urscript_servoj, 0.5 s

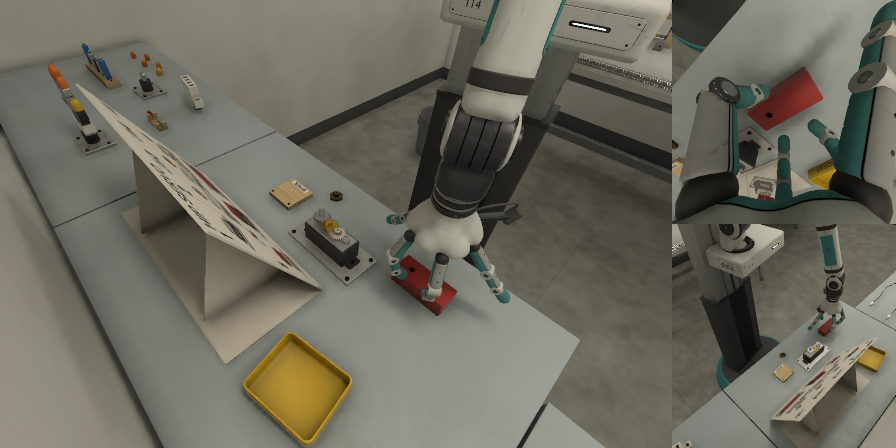R joints -12 51 113 -1 16 24, 501 93 881, 0 -1 -100, 98 -18 0, 66, tips 0 -41 147, 111 -36 131, 24 33 146, -24 33 147, -109 -35 133. Torso joints 853. Base. Camera 862 157 1334, -57 -39 -73, -59 81 3
servoj([-0.2100, 0.8911, 1.9687, -0.0178, 0.2819, 0.4129])
rq_move(148)
set_thumb([0.000, -0.041, 0.147])
set_index([0.111, -0.036, 0.131])
set_middle([0.024, 0.033, 0.146])
set_ring([-0.024, 0.033, 0.147])
set_little([-0.109, -0.035, 0.133])
set_torso([0.853])
set_base([0.000, 0.000, 0.0000])

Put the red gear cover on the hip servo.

servoj([-0.2073, 0.9200, 1.9545, -0.0188, 0.2676, 0.4113])
set_index([0.113, -0.036, 0.129])
set_ring([-0.024, 0.034, 0.146])
set_little([-0.112, -0.036, 0.129])
